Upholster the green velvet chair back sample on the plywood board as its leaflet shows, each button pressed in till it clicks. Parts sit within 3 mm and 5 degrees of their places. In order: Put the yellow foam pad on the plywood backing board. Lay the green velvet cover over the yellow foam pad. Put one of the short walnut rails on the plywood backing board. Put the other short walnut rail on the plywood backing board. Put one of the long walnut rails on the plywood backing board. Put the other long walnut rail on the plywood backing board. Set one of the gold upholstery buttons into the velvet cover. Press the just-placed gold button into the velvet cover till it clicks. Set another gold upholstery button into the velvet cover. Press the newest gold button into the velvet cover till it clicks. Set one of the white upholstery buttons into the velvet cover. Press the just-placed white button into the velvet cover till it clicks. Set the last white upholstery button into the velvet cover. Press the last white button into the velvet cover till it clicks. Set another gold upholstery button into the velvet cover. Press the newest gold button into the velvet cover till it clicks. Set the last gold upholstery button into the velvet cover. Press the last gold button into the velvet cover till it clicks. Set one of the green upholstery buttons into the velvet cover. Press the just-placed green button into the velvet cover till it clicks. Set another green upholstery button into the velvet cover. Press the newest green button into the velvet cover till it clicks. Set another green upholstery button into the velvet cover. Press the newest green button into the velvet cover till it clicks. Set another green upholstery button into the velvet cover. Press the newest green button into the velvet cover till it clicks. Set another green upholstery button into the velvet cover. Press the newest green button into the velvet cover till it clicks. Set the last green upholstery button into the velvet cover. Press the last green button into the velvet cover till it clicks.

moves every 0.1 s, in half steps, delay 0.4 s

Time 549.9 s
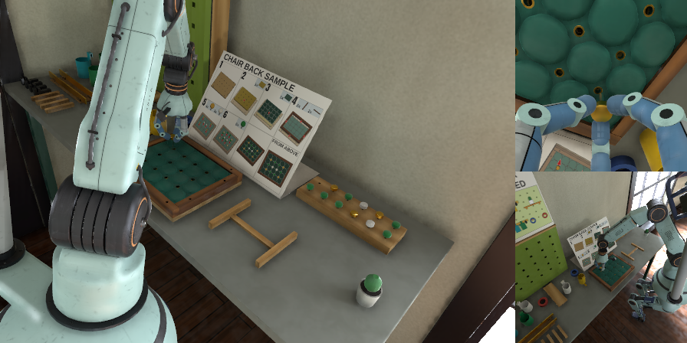C536 R456651489495600505427493568014t500486646i513508645m485508646e461535416

R500520500
R500524502
R502522502
R500522500
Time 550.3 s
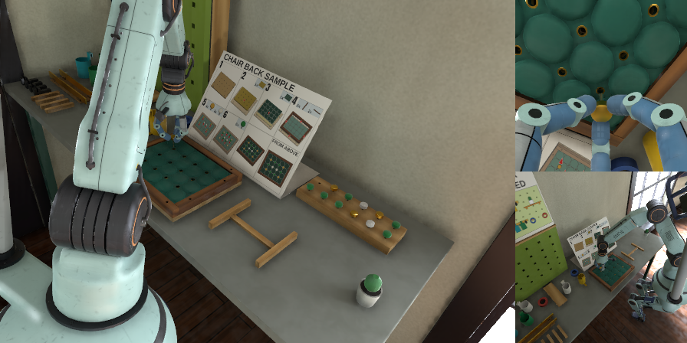C536 R456651489498600505427495568014t500486646i513508645m486508646e461536417

R500522500
hold
R500504502
hold
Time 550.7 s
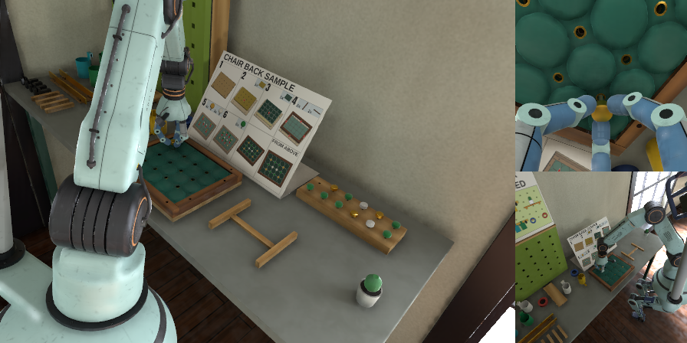C536 R456656489497600504427495568014t500486646i513508645m486508646e461538420

hold
R500500500t500508496i489495495m512493494
Rt500503499i496498498m504497498
Rt500499500i501501500m499500500
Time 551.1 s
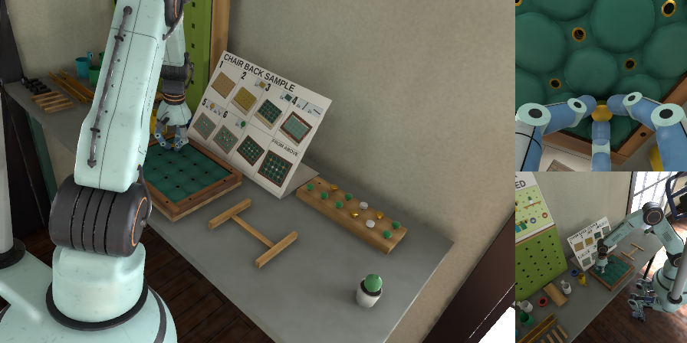C536 R456659489498600504427495568014t500486646i513508646m486508646e461539421

Rt500497500i503502500m497502500
Rt500496500i504502500m496502500
Rm497502500
Rt500498500m497502500
